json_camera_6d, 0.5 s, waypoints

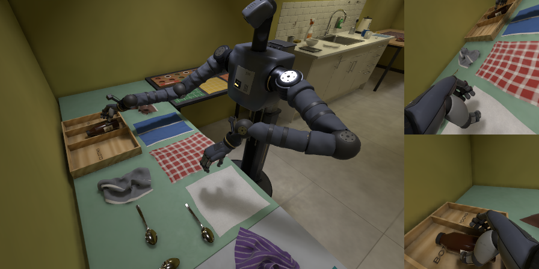R -566 -85 1151, -56 80 19, -59 -56 58, 62, tips 15 8 124, 21 85 125, 4 86 125, -12 86 121, -28 88 109. L 46 130 845, -2 79 62, 99 -7 12, 36, tips 15 -22 124, 21 -72 126, 4 -72 125, -12 -72 122, -28 -75 109. Base. Camera 732, 2 -79 -61
{"right": {"position": [-0.566, -0.085, 1.151], "rotation": [-0.573, -0.212, -0.792, -0.594, -0.558, 0.579], "gripper": 0.062, "thumb": [0.015, 0.008, 0.124], "index": [0.021, 0.085, 0.125], "middle": [0.004, 0.086, 0.125], "ring": [-0.012, 0.086, 0.121], "little": [-0.028, 0.088, 0.109]}, "left": {"position": [0.046, 0.130, 0.845], "rotation": [-0.140, -0.614, 0.777, 0.990, -0.073, 0.120], "gripper": 0.036, "thumb": [0.015, -0.022, 0.124], "index": [0.021, -0.072, 0.126], "middle": [0.004, -0.072, 0.125], "ring": [-0.012, -0.072, 0.122], "little": [-0.028, -0.075, 0.109]}, "base": [0.000, 0.000, 0.000]}

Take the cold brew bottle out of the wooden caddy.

{"right": {"position": [-0.569, -0.075, 1.155], "rotation": [-0.587, -0.223, -0.778, -0.569, -0.570, 0.593], "gripper": 0.062, "thumb": [0.015, 0.008, 0.124], "index": [0.021, 0.085, 0.125], "middle": [0.004, 0.086, 0.125], "ring": [-0.012, 0.085, 0.122], "little": [-0.028, 0.088, 0.109]}, "left": {"position": [0.046, 0.130, 0.845], "rotation": [-0.139, -0.614, 0.777, 0.990, -0.073, 0.120], "gripper": 0.036, "thumb": [0.015, -0.021, 0.125], "index": [0.021, -0.072, 0.126], "middle": [0.004, -0.072, 0.126], "ring": [-0.012, -0.072, 0.122], "little": [-0.027, -0.074, 0.110]}, "base": [0.000, 0.000, 0.000]}
